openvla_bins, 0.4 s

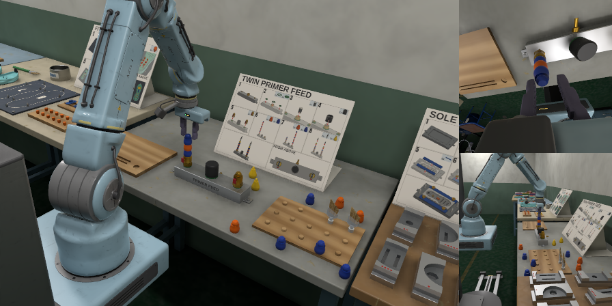R -137 -65 1178, -7 88 47, 83 31 -45, 32. Base. Camera 662, 7 -88 -47

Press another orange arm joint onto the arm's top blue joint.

136 116 108 128 128 128 114 128 128 128
